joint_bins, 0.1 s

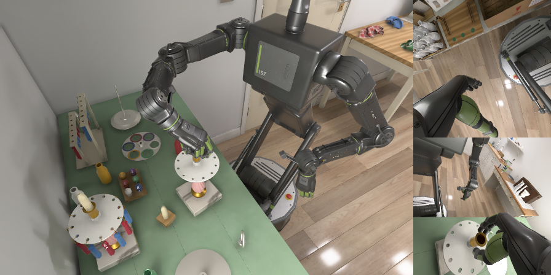R joints 89 10 -79 55 119 -90 -77, 505 12 1029, -1 -1 -100, -56 83 0, 36, tips 15 21 124, 24 73 125, 7 72 125, -10 40 66, -21 39 60. L joints -32 31 -14 125 15 -102 33, 85 269 698, -78 7 -62, -62 -19 76, 96, tips 15 12 123, 21 -106 124, 4 -106 125, -13 -107 122, -28 -104 102. Torso joints 431. Base. Camera 830 400 1630, -48 -49 -73, -71 70 -1

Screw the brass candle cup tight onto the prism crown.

130 115 127 106 125 109 101 97 128 128 128 128 128 128 128 128 128 128 128 128 128 128 128 128 128 128 128 128 128 128 255 128 128 128 128 128 128 128 128 128 128 128 128 128 128 128 128 128 128 128
